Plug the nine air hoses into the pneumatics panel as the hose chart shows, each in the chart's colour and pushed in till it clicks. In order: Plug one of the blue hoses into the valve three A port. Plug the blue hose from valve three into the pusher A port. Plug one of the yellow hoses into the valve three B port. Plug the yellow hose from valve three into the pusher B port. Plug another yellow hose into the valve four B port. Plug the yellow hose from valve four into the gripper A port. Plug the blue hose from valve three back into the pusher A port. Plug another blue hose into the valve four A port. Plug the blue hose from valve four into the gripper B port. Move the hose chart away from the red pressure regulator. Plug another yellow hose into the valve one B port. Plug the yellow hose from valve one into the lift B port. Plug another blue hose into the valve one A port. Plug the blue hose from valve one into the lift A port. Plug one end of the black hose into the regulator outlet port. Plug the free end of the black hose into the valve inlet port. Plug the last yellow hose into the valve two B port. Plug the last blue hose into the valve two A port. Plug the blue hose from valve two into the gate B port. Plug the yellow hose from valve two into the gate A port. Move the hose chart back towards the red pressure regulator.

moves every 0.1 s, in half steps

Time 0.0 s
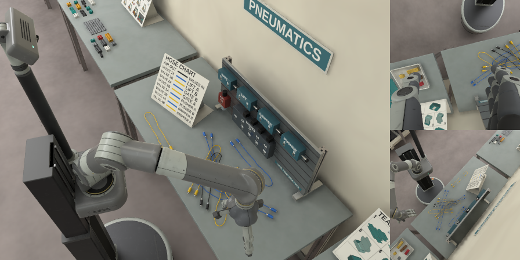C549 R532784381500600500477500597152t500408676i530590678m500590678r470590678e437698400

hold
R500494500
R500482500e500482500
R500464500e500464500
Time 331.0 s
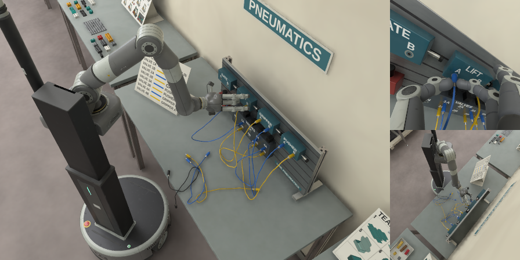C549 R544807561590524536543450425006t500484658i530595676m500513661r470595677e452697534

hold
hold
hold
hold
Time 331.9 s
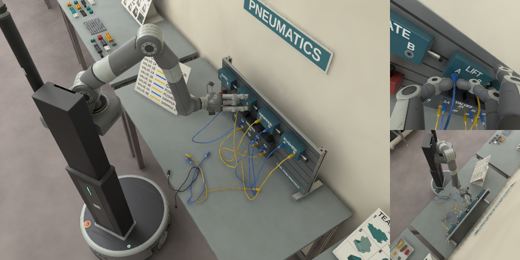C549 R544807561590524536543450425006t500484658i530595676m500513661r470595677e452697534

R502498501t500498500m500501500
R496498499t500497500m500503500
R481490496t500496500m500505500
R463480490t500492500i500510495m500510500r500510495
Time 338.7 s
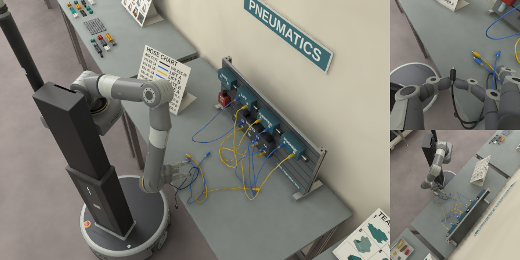C549 R457862494516569570599486491005t500480660i530599674m500509661r470606671e458728492

hold
R502502501i500497501
R510506506502506500500
R517510510502512500500
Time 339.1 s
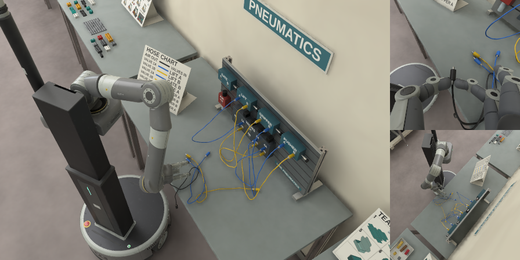C549 R458863494518569571598486489005t500480660i530595676m500509661r470600675e458728491

R522516513500514500500
R526520516500516500500
R527522518500516500500
R522524515500514498500
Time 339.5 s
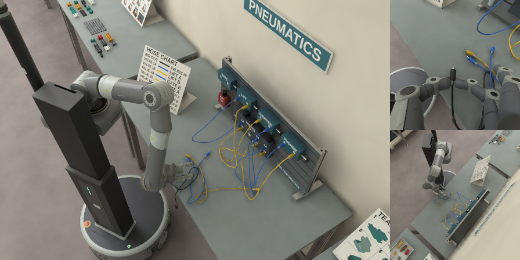C549 R463867498525568568596487477005t500480660i530594676m500509661r470600675e458730491

R519526512
R517526510
R514524507
R507524504t500525484i500501500r500499500
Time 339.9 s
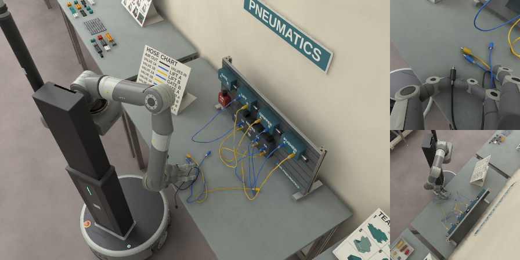C549 R467872500529568567595484475005t500480660i530594676m500509661r470602673e459734491

R505520503t500519487i500508496m500475480r500503498
R506514501502502508500t500507494i500520489m500495493r500513491
R506512501t500498497i500522487m500510498r500511493
Rt500496498i500520487m500512499
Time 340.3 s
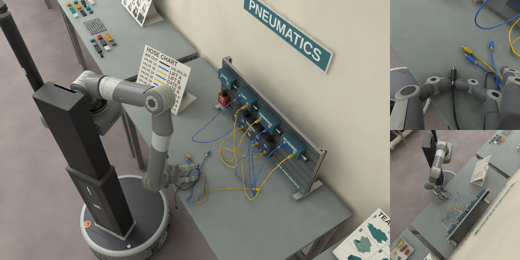C549 R467874500531568566595482474006t500481658i530611668m500511660r470613666e460735490

Rt500495500i500514489m500513500r500508494
Rt500495501m500507501r500510492
R500502498t500496501m500502500r500513488
Rt500496501m500499500r500511490
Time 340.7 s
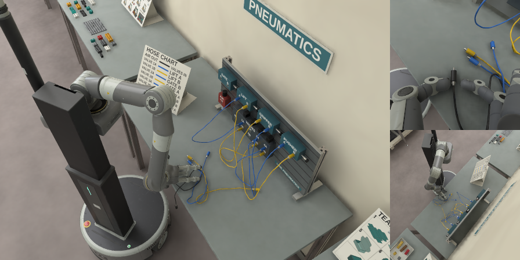C549 R468874500529568567595485474021t500478657i530624657m500522660r470625657e460736491

R500502502
R499502504r500501499
Rt500497502r500498502
Rr500497503
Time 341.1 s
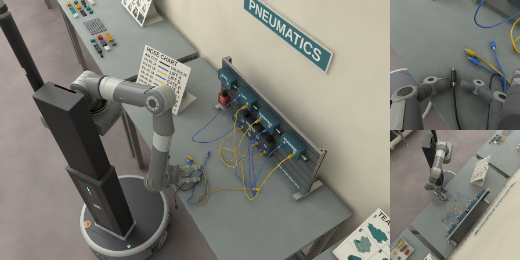C549 R468874500529568567595486474021t500477656i530625657m500521660r470627655e460736491

Rt500497503
R499502502r500498502
hold
Rt500498503r500497502
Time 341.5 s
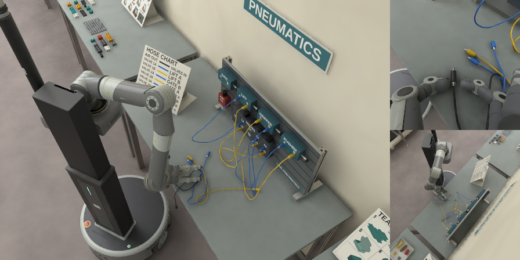C549 R468874500529569567595486474021t500477657i530625657m500521660r470626656e460736491

hold
R499502504t500498503
R500504508
R498506511500498500500
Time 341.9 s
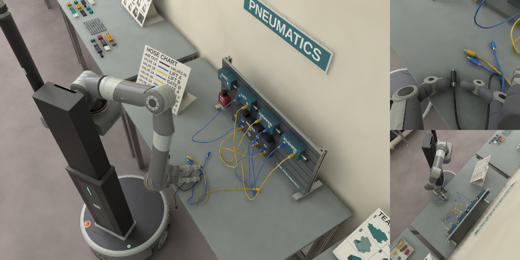C549 R468874501529569567595486474020t500477658i530625657m500521660r470624657e460735491

R498508509
Rt500502502m500496501r500500501
Rt500503501
Rt500503501m500495500r500500501
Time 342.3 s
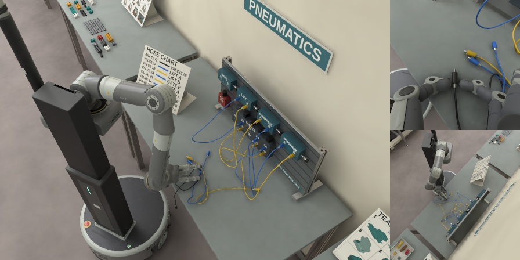C549 R467874502528569567596486475015t500480657i530625657m500519661r470626656e460735492

Rt500503501m500494500
R503506503m500494500
Rt500502501m500495500
Rt500503501m500499500
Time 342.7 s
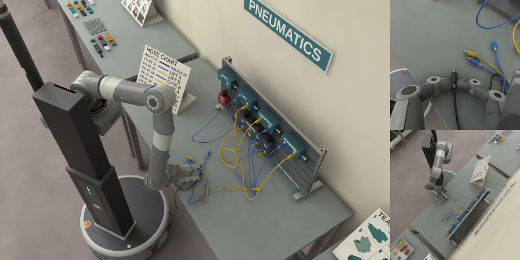C549 R467874502528569567596486474007t500482657i530625657m500513661r470625656e460735492

Rt500506497i500498502m500487493r500498502
Rt500514492i500494505m500475483r500494505
Rt500520487i500493506m500466474r500490508
R502504501i500492506r500491508
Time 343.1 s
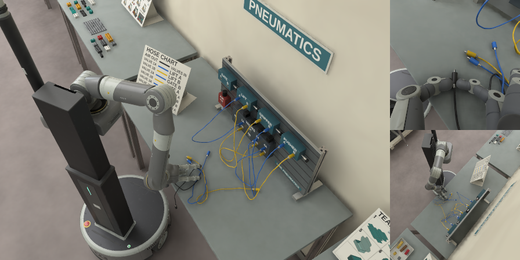C549 R467874502528569567596485474006t500483657i530620661m500513661r470624658e460735492

R500498502i500492506
R500486502t500521486i500492506m500466474r500492506
R500464502t500522485i500492505m500466473r500492506
R498450500t500521486i500492505m500467475r500492506
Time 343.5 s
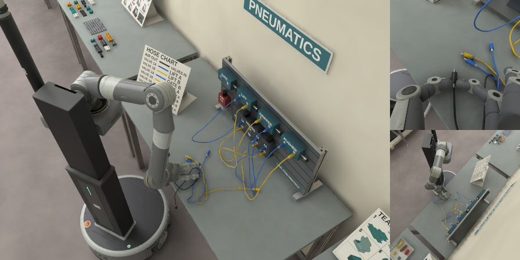C549 R468870502529569567596485474006t500483658i530611668m500512661r470615665e460732493

R498452499t500518489i500492505m500471480r500492505
R500464500t500515491i500492505m500475484r500492505
R500482500t500511494i500492505m500480488r500492505
Ri500492504m500481488r500492505
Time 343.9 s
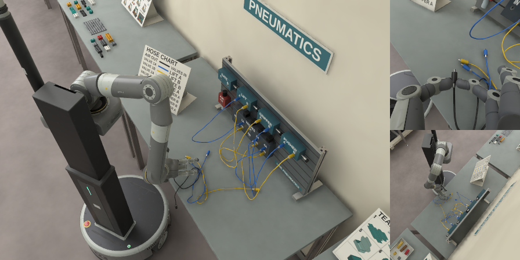C549 R467862502528569567596486474005t500483659i530601674m500512662r470606670e458724495

R500500500i500495502r500492505
hold
R500498500i500498501
R504488499498506500500
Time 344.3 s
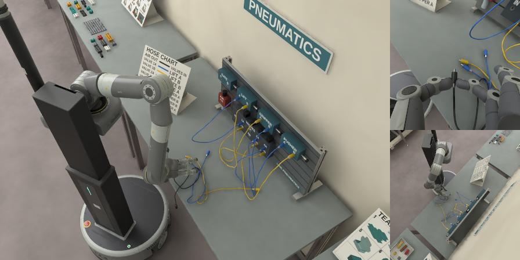C549 R467862502528569567596486475005t500483659i530596676m500512662r470599675e458724494

R510474500498516500500
R520450499496530501500
R528428497492542500500e474416537
R534412496492550500500t500514491m500478485r500501499e479408575
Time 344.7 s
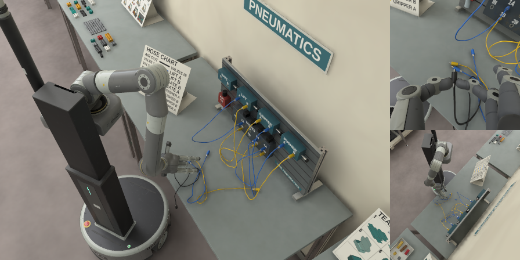C549 R472852501541571557588485455005t500483659i530595677m500512662r470599675e454711499

R540404497492556502500t500517489m500474481e473404603
R543402498490556502500t500519487m500471478r500500499e452396600
R540406497490556502500t500521486m500468475r500498500e429392589
R540406495492554502500t500522484m500465472r500497501e411398583
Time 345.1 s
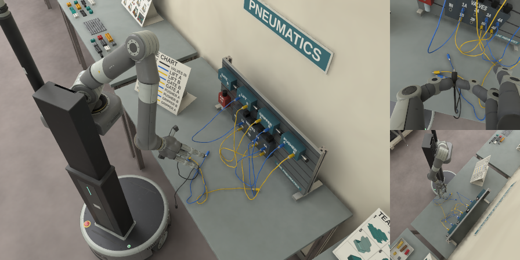C549 R482830499559575530561482423005t500483659i530595677m500512662r470598675e443689520

R538408497494552501500r500497502
R537408499492552502500
R533412498492546502500r500498501
R527420500492540500500
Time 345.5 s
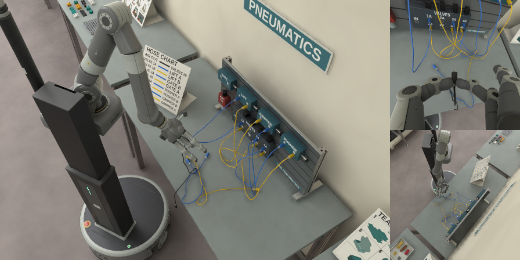C549 R489810498564577502528479407005t500483659i530595677m500512662r470595676e419670534

R526424498491538498500
R522440499493530497500
R515460501496518499500
R510472500496512499500
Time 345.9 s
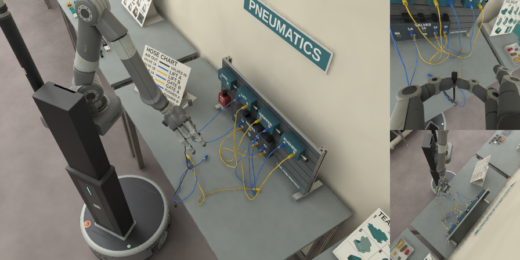C549 R493797498563576485507475403005t500483659i530595677m500512662r470594677e402663538

R510474498496510499500
R508474500496510499500
R506474501496510499500
R506476501496512499500
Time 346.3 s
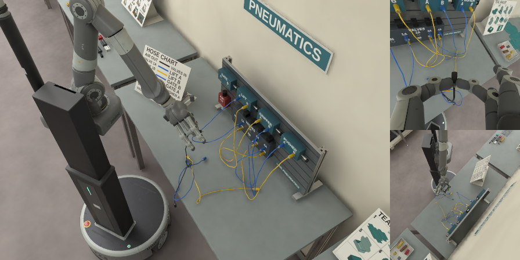C549 R495791498563575478499472404005t500483659i530595677m500512662r470594677e397662540

R508476500496512499500
R508476500496510499500
R506474499496510499500
R506470499495512497500
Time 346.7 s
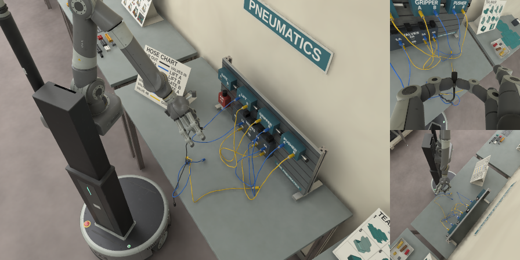C549 R496786497561574470490470405005t500483659i530595677m500512662r470594677e394662548

R506466501493514497500
R507464503493514497500
R509462502493512496500
R508462500491512496500
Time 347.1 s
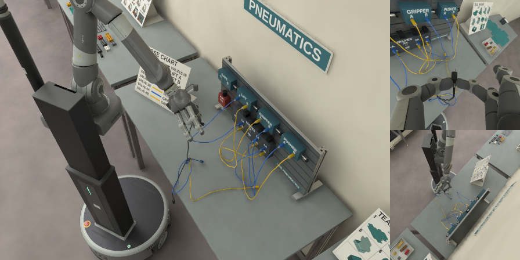C549 R498778497559570461480466408005t500483659i530595677m500512662r470594677e391665562

R506464501491514498500
R507458503491514498500
R509430502486520495500e482540589
R508404500480526492500e479554604
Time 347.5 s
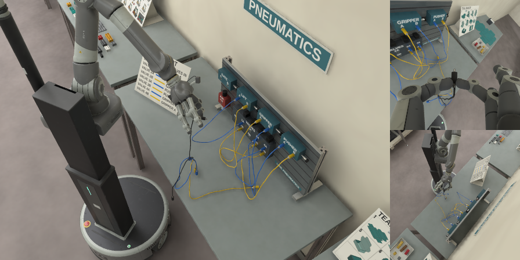C549 R499767497556566449468460414005t500483659i530595677m500512662r470594677e389672578

R509386504478530493500e483556594
R511376504482534494500e498554577
R512374499488534495500e512542551
R514372497497536495500e527526527
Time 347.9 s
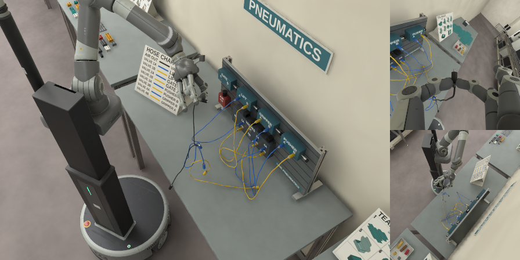C549 R501740497544556430447453429005t500483659i530595677m500512662r470594677e386682594

R514372497505536495500e537508501
R513372495515536492500
R513372493522536489500
R512370491527534483500
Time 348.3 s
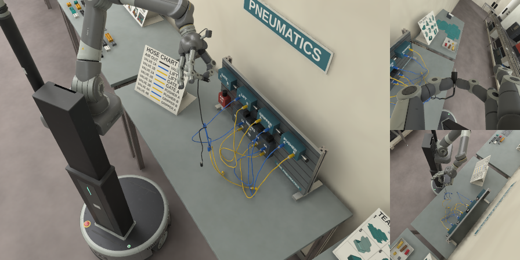C549 R503711497529561426427464442005t500483659i530595677m500512662r470594677e395681591

R511378493527530483500
R508394492525528484500
R506422492518520488500
R504450493510512491500
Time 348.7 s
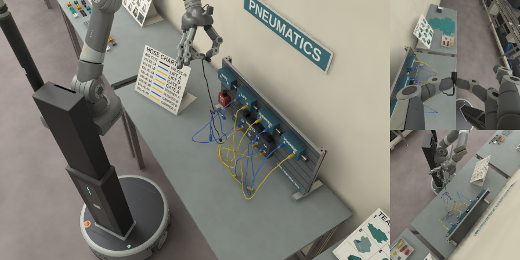C549 R505689497522570432413483454005t500483659i530595677m500512662r470594677e406677581

R501476496505506497500
hold
hold
hold
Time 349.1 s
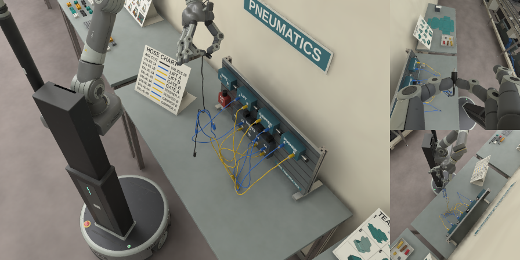C549 R505686496521571433412485456005t500483659i530595677m500512662r470594677e408677578

hold
hold
hold
hold
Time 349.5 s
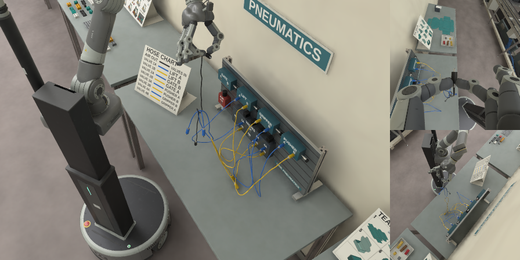C549 R505686496522571433412485456005t500483659i530595677m500512662r470594677e408677578

hold
hold
hold
hold
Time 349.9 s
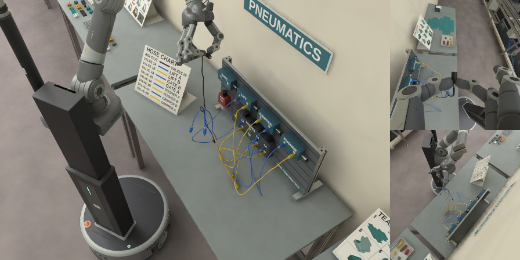C549 R505686496522571433412485456005t500483659i530595677m500512662r470594677e408677578

hold
hold
hold
hold
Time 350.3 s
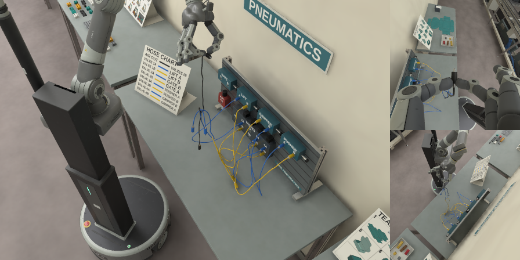C549 R505686496522571433412485456005t500483659i530595677m500512662r470594677e408677578

hold
hold
hold
hold
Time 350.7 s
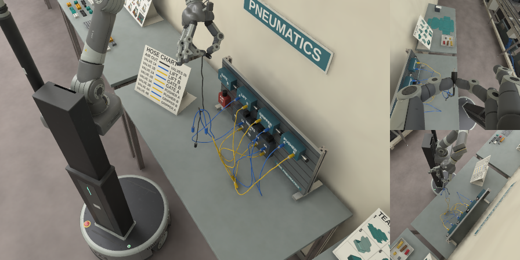C549 R505686496522571433412485456005t500483659i530595677m500512662r470594677e408677578

hold
hold
hold
hold
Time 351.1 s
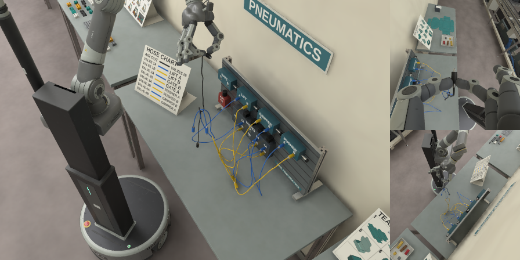C549 R505686496522571433412485456005t500483659i530595677m500512662r470594677e408677578

hold
hold
hold
hold
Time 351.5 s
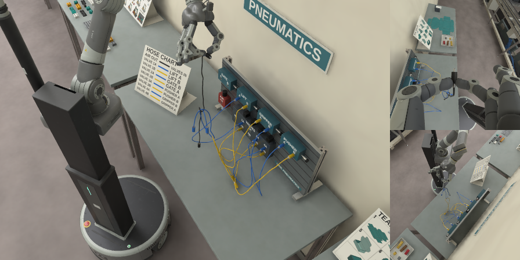C549 R505686496522571433412485456005t500483659i530595677m500512662r470594677e408677578

hold
hold
hold
hold
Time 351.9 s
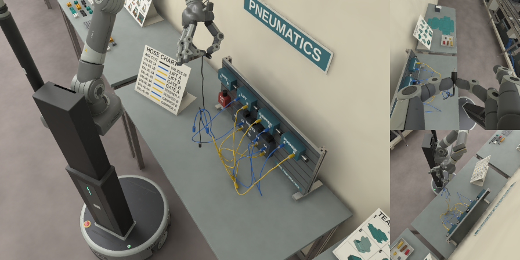C549 R505686496522571433412485456005t500483659i530595677m500512662r470594677e408677578

hold
Rt500523483m500466473
hold
hold
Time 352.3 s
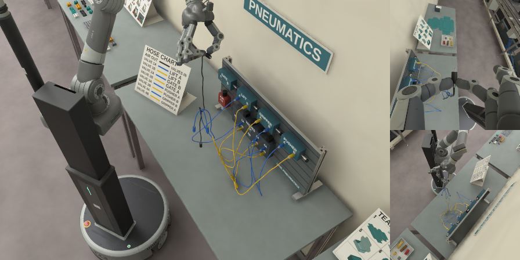C549 R505686496522571433412485456005t500483659i530595677m500512662r470594677e408677578

hold
hold
hold
hold
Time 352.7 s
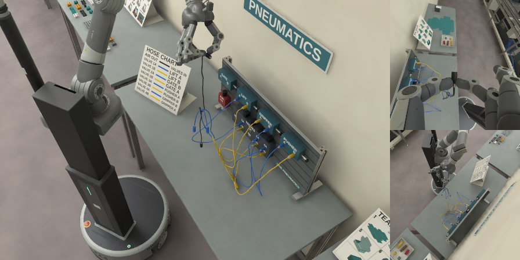C549 R505686496522571433412485456005t500483659i530595677m500512662r470594677e408677578

hold
hold
hold
hold
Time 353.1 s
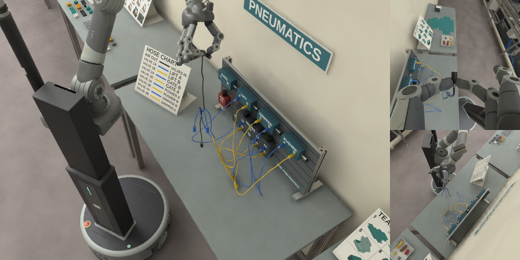C549 R505686496522571433412485456005t500483659i530595677m500512662r470594677e408677578

hold
hold
hold
hold
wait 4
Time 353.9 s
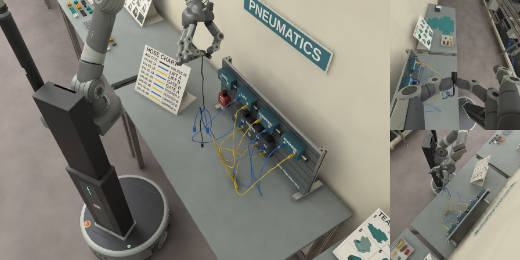C549 R505686496522571433412485456005t500483659i530595677m500512662r470594677e408677578

hold
hold
hold
hold
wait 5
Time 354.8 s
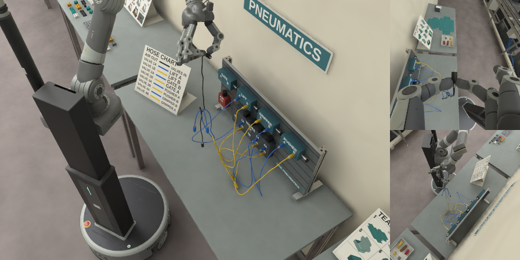C549 R505686496522571433412485456005t500483659i530595677m500512662r470594677e408677578

hold
hold
hold
hold
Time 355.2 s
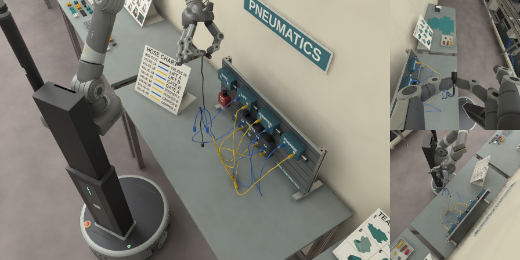C549 R505686496522571433412485456005t500483659i530595677m500512662r470594677e408677578

hold
hold
hold
hold
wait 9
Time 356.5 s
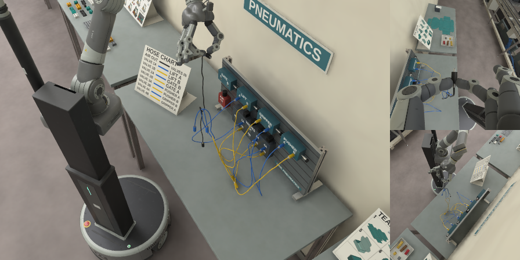C549 R505686496522571433412485456005t500483659i530595677m500512662r470594677e408677578

hold
hold
hold
hold
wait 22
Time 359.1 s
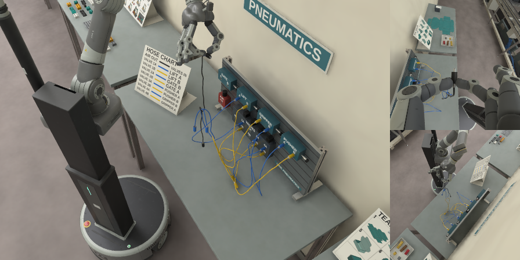C549 R505686496522571433412485456005t500483659i530595677m500512662r470594677e408677578

hold
hold
hold
hold
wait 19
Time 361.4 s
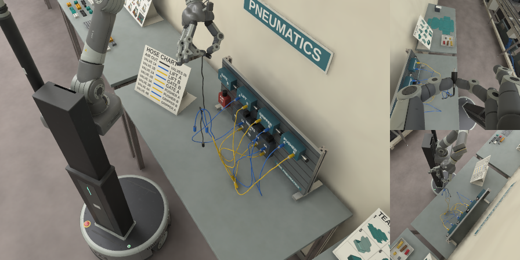C549 R505686496522571433412485456005t500483659i530595677m500512662r470594677e408677578

hold
Rt500523482m500466474
hold
hold
hold
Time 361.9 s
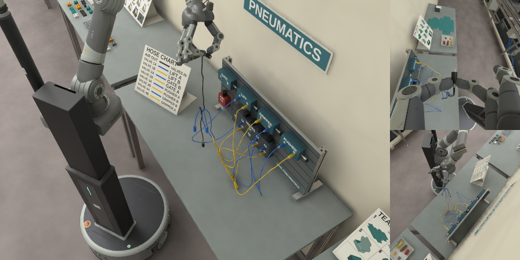C549 R505686496522571433412485456005t500483659i530595677m500512662r470594677e408677578

hold
hold
hold
hold
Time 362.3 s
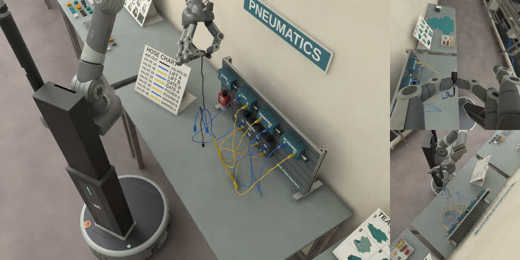C549 R505686496522571433412485456005t500483659i530595677m500512662r470594677e408677578

hold
hold
hold
hold
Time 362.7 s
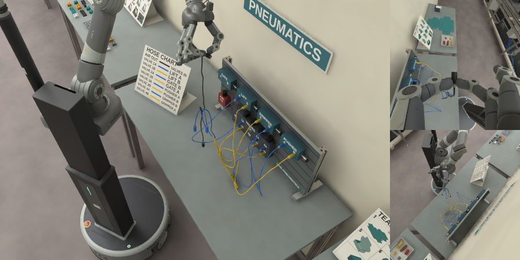C549 R505686496522571433412485456005t500483659i530595677m500512662r470594677e408677578

hold
hold
R497494486498500499500e490492494
R491488469495498497500e486490491
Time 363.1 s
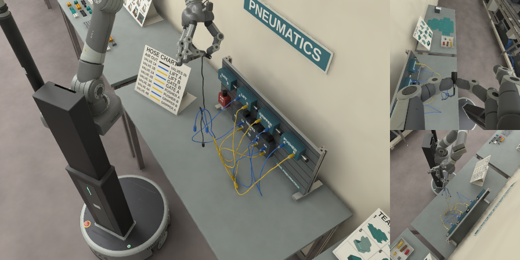C549 R505685494522570433412486456005t500484659i530595677m500512662r470594677e407676578

R483480444492498494500e482490492
R479474427488498493500e481488490
R483474418486496493500e482486486
R488476414484496492500e490488484
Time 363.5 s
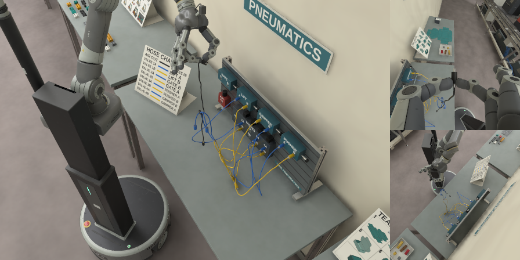C549 R501680477527563427412486455005t500484659i530595677m500512662r470594677e404673575

R502480413484498492500
R517484416486496491500
R534490418486496491500
R543494422486498491500
